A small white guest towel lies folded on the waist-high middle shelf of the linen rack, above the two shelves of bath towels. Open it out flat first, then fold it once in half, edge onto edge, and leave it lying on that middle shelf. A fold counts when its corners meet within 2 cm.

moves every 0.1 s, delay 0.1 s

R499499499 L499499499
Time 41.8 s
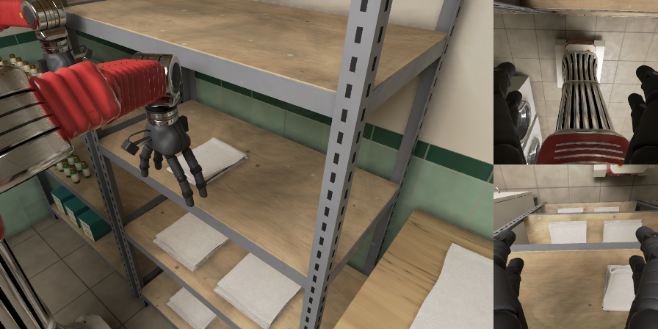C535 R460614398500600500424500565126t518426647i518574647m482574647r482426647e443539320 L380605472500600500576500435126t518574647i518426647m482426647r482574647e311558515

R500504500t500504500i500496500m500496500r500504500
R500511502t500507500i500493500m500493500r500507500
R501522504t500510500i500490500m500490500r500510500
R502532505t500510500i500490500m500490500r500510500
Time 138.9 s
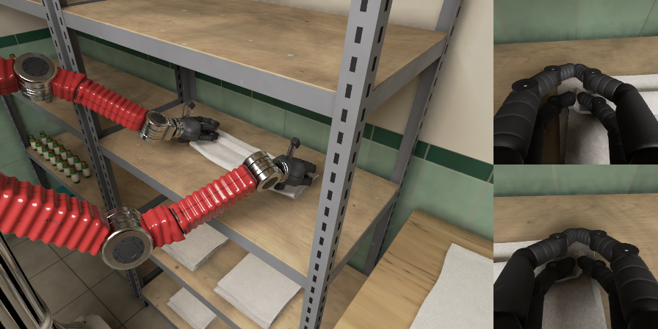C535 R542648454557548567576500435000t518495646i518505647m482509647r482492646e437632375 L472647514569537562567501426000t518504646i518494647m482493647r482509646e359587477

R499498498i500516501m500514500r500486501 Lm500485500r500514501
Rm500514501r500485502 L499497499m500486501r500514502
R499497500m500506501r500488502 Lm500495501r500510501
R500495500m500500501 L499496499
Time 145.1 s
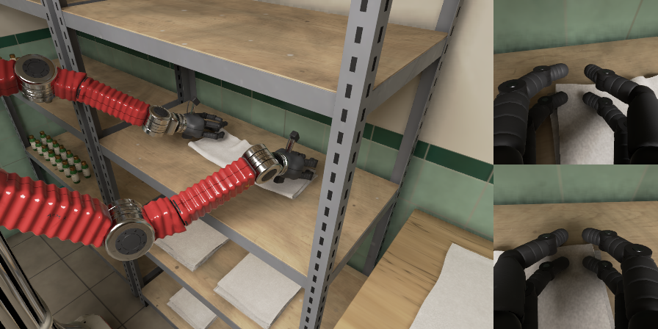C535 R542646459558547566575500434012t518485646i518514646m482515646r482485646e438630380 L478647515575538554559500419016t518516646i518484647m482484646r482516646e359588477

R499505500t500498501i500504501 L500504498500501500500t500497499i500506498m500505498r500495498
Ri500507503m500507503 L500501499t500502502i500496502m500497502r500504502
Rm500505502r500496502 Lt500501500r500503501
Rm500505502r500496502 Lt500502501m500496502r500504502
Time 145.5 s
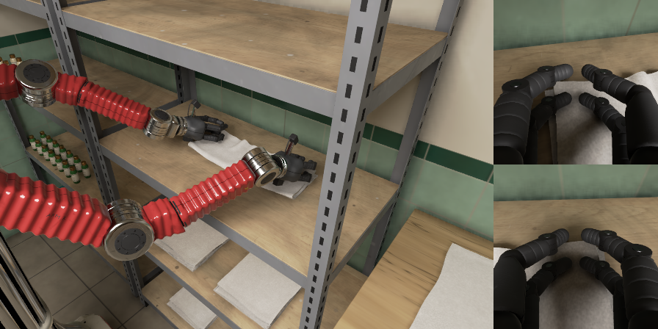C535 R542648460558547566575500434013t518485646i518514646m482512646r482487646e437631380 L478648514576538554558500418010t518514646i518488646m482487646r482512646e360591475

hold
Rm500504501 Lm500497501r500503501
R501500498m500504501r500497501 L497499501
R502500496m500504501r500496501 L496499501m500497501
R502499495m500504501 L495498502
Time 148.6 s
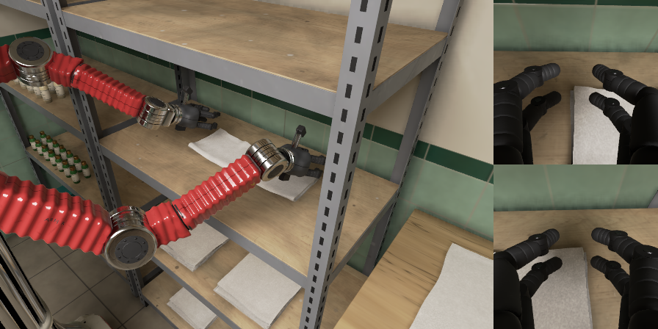C535 R544637450557547567576500435034t518475647i518525647m482526647r482475646e441629373 L469637514561541568574500433035t518525647i518475647m482475647r482525646e359578480

R479491476499500501500t500490500i500510500m500510500r500490500 L481490476498495502500t500509500i500490500m500490500r500510500
R474489469498500501500t500489500i500511500m500511500r500489500 L476489468497494503500t500511500i500489500m500489500r500511500
R471488467498500501500t500489500i500512500m500511500r500488500 L473488466496493503500t500511500i500489500m500489500r500512500
R471489467499500501500t500489500i500512500m500512500r500488500 L473488466496493503500t500511500i500488500m500488500r500512500
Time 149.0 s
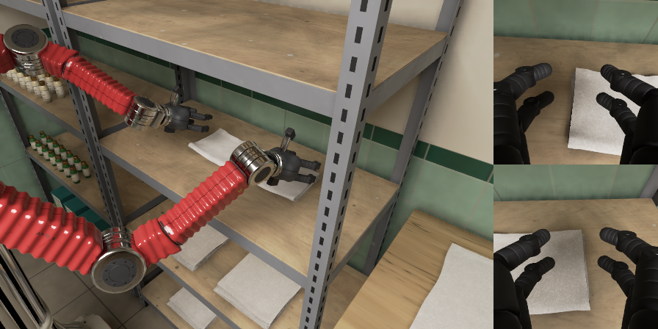C535 R535633439557549566576499435057t518463647i518536647m482536647r482464647e436636365 L460633503555546570579500439056t518536647i518464647m482464647r482535646e358571482

R472489467499500502500t500489500i500512500m500512500r500488500e492509484 L472489467497496503500t500511500i500488500m500488500r500512500e498479501
R471490467499499502500t500489500i500512500m500512500r500488500e488510471 L471489468497499503500t500511500i500488500m500488500r500512500
R471490467499498501500 L469490470497504503500t500508500
R471491466498497501500 L467490469497508503500
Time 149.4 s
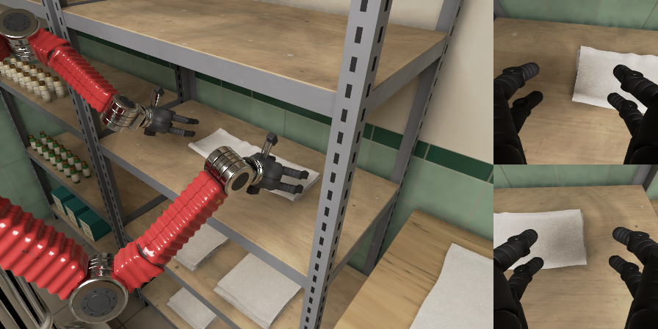C535 R522629425556551565576500435085t518449647i518550647m482550647r482450647e430642353 L448629489550551570581500441084t518550647i518450647m482450647r482550647e356562484

R472490467498497501500 L468490471497509503500
R471491467498497502500 L468491471497509503500
R471491467499497502500 L467491471497510503500
R472491467499497502500 L468491471497511503500
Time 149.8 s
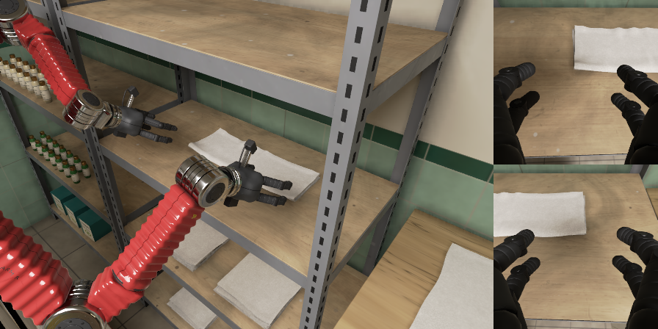C535 R510626411552554566579499438090t518447647i518553647m482553647r482447647e425645340 L434626476558556560572500430089t518553647i518448647m482448647r482552647e349553490

R472491468498497502500 L467491473497512503500e484482510
R473491469498496501500 L467491475497514503500
R474492469499496501500 L467492476497516503500
R475492470499496502500 L468492477498516503500
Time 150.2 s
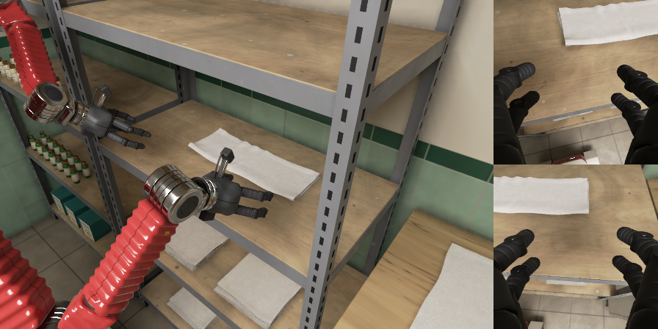C535 R498622397548556567581499442090t518447647i518553647m482553647r482447647e418646329 L420622464566561545556500417089t518553647i518448647m482448647r482552647e342546495

R480493477498497502500 L475493482498513503500
R487495484499497501500 L483495487499509503500
R493497491 L491497494499505502500
L497498498
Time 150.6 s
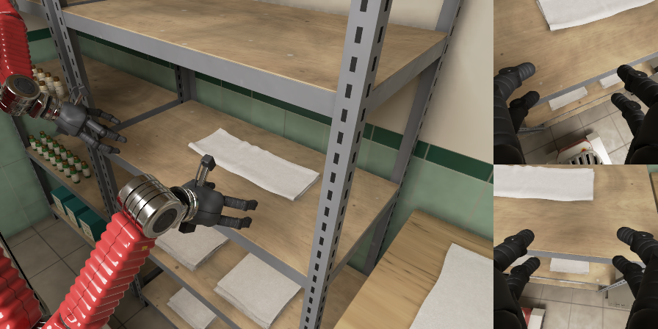C535 R490620388544558568584500446090t518447647i518553647m482553647r482447647e414645323 L410620457570564532541500409089t518553647i518448647m482448647r482552647e334542500

L500499500500500500500
L500499499
hold
hold
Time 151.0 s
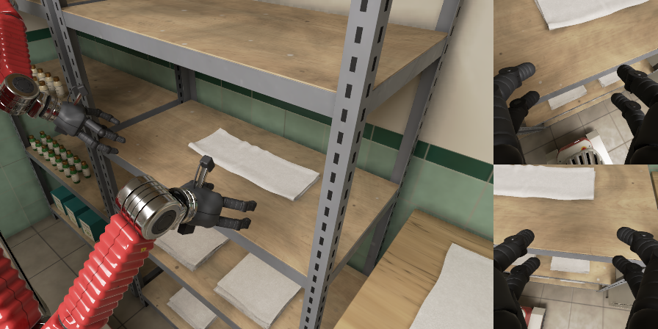C535 R490620388544558568584500446090t518447647i518553647m482553647r482447647e413646322 L410620456570564531541500409089t518553647i518448647m482448647r482552647e334542500

hold
hold
L500499500
hold
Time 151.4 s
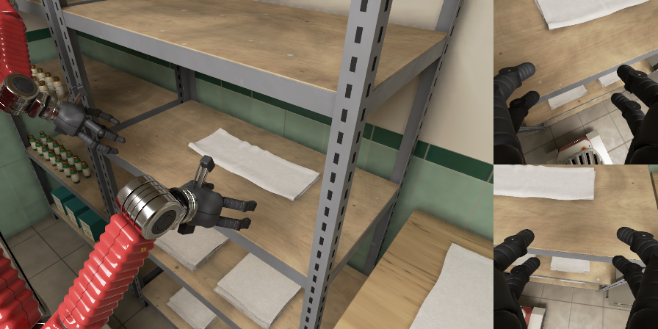C535 R490620388544558568584500446090t518447647i518553647m482553647r482447647e413646322 L410620456570564531541500409089t518553647i518448647m482448647r482552647e334542500

hold
hold
hold
hold
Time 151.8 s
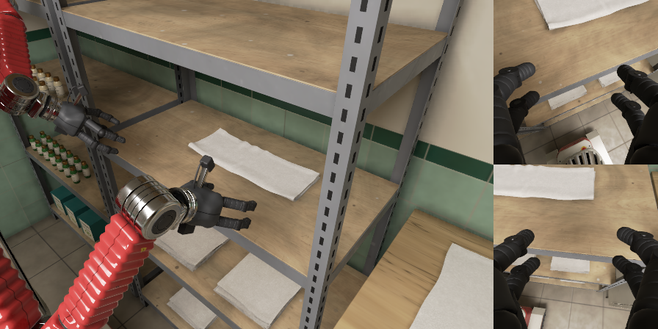C535 R490620388544558568584500446090t518447647i518553647m482553647r482447647e413645322 L410620457570564531541500409089t518553647i518448647m482448647r482552647e334542500

done
